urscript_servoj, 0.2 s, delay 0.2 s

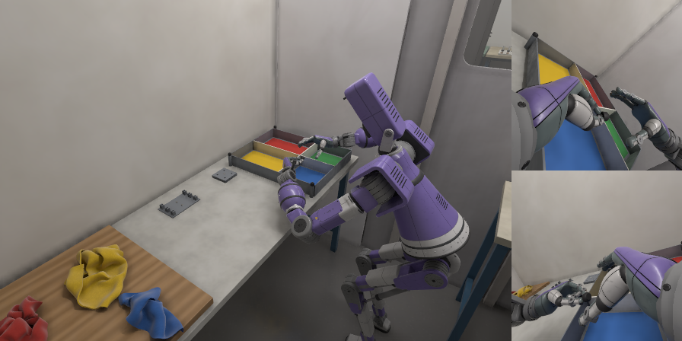R joints 69 77 -49 126 11 -10 122, 524 -147 975, 30 86 -42, 93 -15 34, 96, tips 15 -12 123, 21 105 124, 4 107 126, -12 106 122. L joints 74 29 -48 98 93 -31 42, 539 -86 941, -27 -95 -16, -96 27 0, 0, tips 15 -37 124, 16 -57 125, 7 -44 68, -10 -41 61. Torso joints 333. Base. Camera -117 1202 1760, 50 -69 -52, -82 -58 -2
servoj([1.2025, 1.3392, -0.8514, 2.2058, 0.1966, -0.1771, 2.1274]) # right
rq_move(0) # right
set_thumb([0.015, -0.012, 0.123]) # right
set_index([0.021, 0.105, 0.124]) # right
set_middle([0.004, 0.107, 0.126]) # right
set_ring([-0.012, 0.106, 0.122]) # right
servoj([1.2960, 0.5012, -0.8351, 1.7149, 1.6248, -0.5326, 0.7391]) # left
rq_move(255) # left
set_thumb([0.015, -0.037, 0.124]) # left
set_index([0.016, -0.057, 0.125]) # left
set_middle([0.007, -0.044, 0.068]) # left
set_ring([-0.010, -0.041, 0.061]) # left
set_torso([0.333])
set_base([0.000, 0.000, 0.0000])

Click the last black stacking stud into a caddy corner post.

servoj([1.1306, 1.3374, -0.7823, 2.2402, 0.2564, -0.2306, 2.1051]) # right
set_index([0.021, 0.106, 0.124]) # right
set_ring([-0.012, 0.107, 0.122]) # right
servoj([1.3012, 0.5028, -0.8353, 1.7189, 1.6202, -0.5332, 0.7481]) # left
set_thumb([0.015, -0.039, 0.123]) # left
set_index([0.016, -0.055, 0.124]) # left
set_torso([0.330])
set_base([0.000, 0.000, 0.0001])
